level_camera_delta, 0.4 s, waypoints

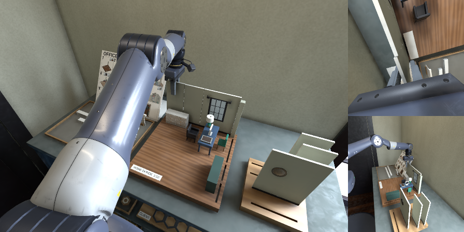R 9 459 721, 0 100 -1, -41 0 -91, 26. Base. Camera 660, 1 65 76, 100 -1 0

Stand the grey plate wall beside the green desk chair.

R500496500 B500500500
